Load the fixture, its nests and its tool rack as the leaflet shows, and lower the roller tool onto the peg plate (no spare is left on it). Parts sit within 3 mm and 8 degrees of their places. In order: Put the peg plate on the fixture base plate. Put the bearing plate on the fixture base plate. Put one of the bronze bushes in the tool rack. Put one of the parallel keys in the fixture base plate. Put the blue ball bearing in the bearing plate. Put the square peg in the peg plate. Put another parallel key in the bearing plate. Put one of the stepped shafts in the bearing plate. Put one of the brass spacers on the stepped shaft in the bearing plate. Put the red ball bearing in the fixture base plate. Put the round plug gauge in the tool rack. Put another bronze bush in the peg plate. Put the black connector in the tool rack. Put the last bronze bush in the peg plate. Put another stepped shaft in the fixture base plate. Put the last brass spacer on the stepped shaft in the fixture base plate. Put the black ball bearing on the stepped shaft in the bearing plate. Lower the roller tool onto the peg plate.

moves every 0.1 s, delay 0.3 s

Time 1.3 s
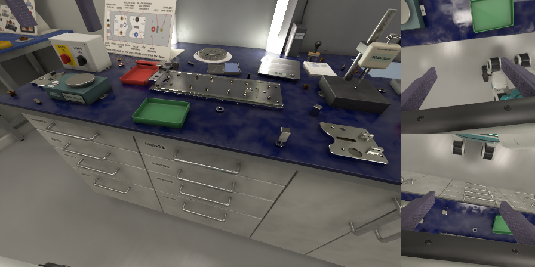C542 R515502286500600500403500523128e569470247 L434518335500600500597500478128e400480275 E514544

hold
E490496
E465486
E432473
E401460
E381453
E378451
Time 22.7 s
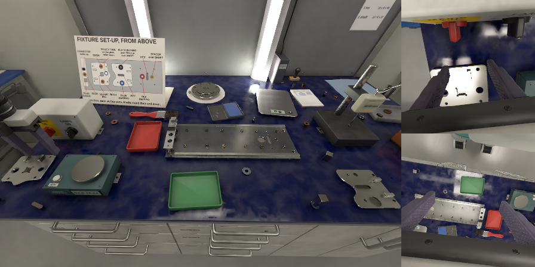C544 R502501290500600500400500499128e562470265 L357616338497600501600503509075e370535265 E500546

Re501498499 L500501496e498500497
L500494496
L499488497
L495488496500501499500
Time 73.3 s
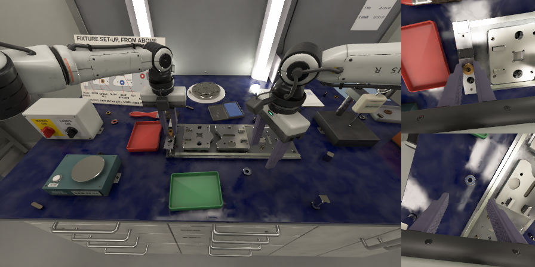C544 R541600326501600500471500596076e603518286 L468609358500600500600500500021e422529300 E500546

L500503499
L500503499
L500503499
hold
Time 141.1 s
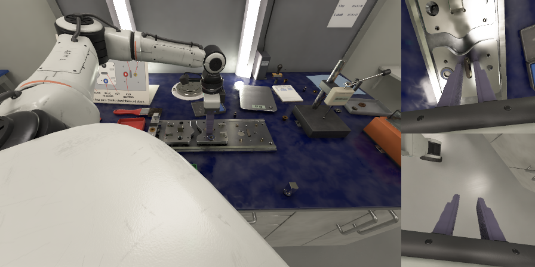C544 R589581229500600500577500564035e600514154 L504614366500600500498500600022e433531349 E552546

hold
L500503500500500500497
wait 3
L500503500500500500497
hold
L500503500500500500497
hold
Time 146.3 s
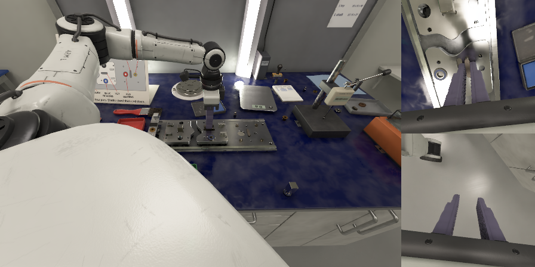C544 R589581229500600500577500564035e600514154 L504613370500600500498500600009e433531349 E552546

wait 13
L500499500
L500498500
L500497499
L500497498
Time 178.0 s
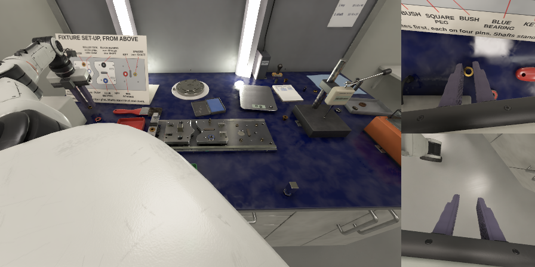C544 R589580229500600500577500564035e600514154 L368614404498599514599499517019e397545325 E552546

L540489491500493499500
L543490490499493499500e496506492
L544489489499493499500
L544490490499492499500
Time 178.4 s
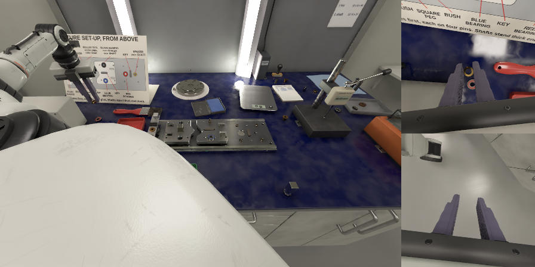C544 R589580229500600500577500564035e600514154 L380605401496599515597500525019e391545318 E552546

L542492490499492499500
L541495491499492498500
L541498491499492498500
L542499491499491499500
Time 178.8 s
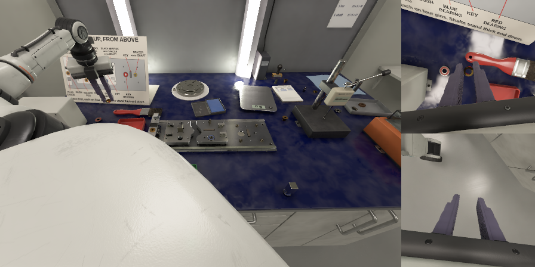C544 R589581229500600500577500564035e600514154 L399601397494599514593500536019e390547315 E552546

L542499491500491500500
L542501492500491500500e508499512
L542501493499491499500e510499514
L542500493499491499500
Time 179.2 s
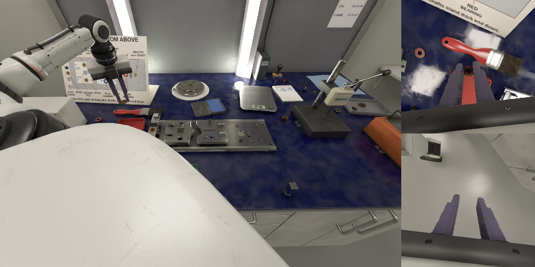C544 R589581229500600500577500564035e600514154 L417600393493599513587500548019e391546317 E552546

L542499492500491499500
L540499491500490499500
L539499490500490499500
L539499490500491500500
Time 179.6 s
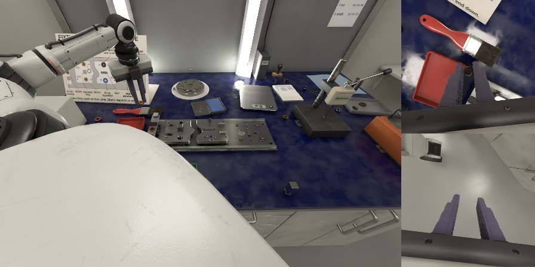C544 R589580229500600500577500564035e600514154 L436600390491599512580500560019e396544323 E552546

L541499491500491500500
L542500491500491499500
L543500491500491499500
L543500491499491500500
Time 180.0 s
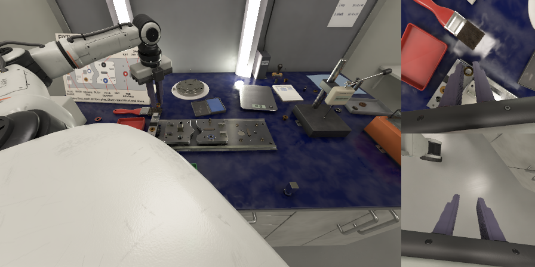C544 R589580229500600500577500564035e600514154 L454599386490599511570500571019e402540331 E552546

L542500491499491500500
L541500492500491499500e529489515
L540500493501491499500e530488514
L541500493501491499500
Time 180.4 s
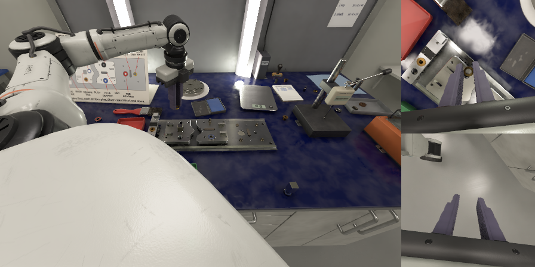C544 R589580229500600500577500564035e600514154 L473599382488599508559500580019e414536340 E552546

L542502492500492499500
L536506494500494500500
L528510496
L520510498
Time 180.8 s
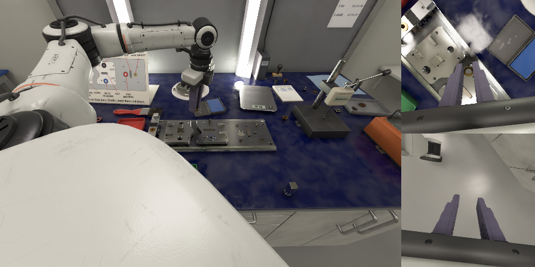C544 R589581229500600500577500564035e600514154 L491600379487599507548499588019e428532347 E552546

L514508498500500499500
L508505499
hold
hold
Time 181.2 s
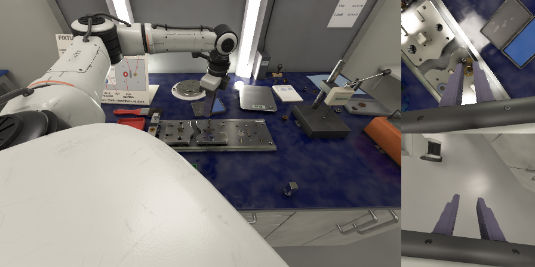C544 R589581229500600500577500564035e600514154 L503604377487599507544500590019e440531350 E552546

hold
hold
hold
L499499501
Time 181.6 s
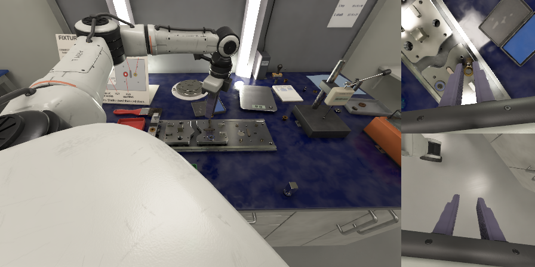C544 R589581229500600500577500564035e600514154 L504605377487599507544499590019e441532351 E552546

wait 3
L500501500
L501502500
L500504501
L500505501
L500506501
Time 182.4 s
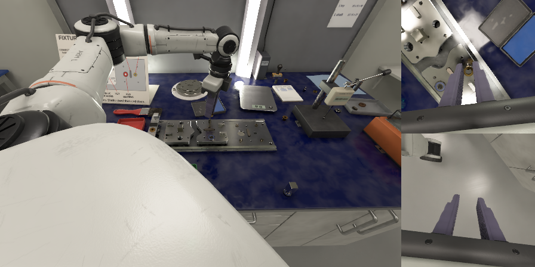C544 R589581229500600500577500564035e600514154 L504605377487599507544499590019e441532351 E552546

L500507500
L500507500
L500507500
L500506500
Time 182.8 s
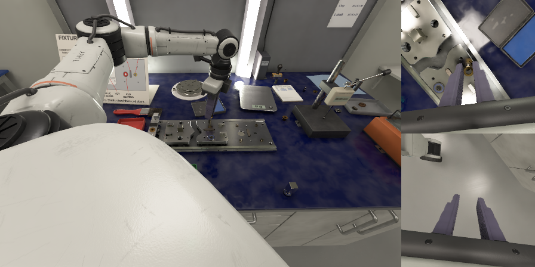C544 R589581229500600500577500564035e600514154 L504607377487599507544500590019e442532351 E552546

L499506500
L499507500
L499508500
hold
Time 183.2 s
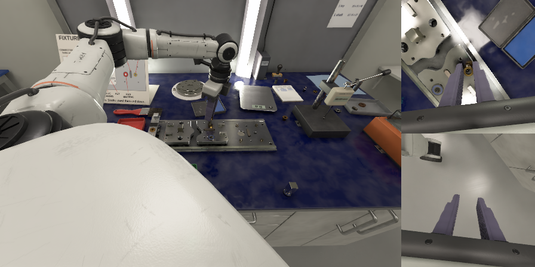C544 R589581229500600500577500564035e600514154 L504609378487599507544499590019e442533351 E552546

hold
hold
hold
hold
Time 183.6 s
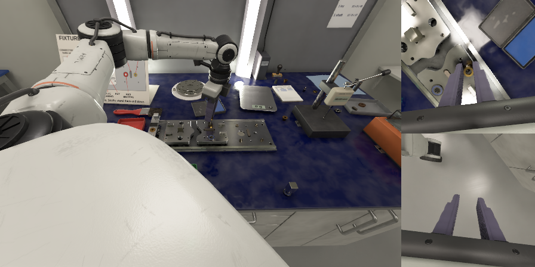C544 R589581229500600500577500564035e600514154 L504610378488599507544499590019e442533351 E552546

L499504501
L499503501
L499502500
L499501500
L499499500
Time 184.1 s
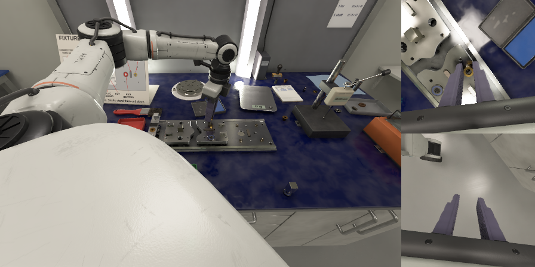C544 R589581229500600500577500564035e600514154 L504610378488599507544499590019e442533351 E552546

L499498500
L499497500
hold
hold
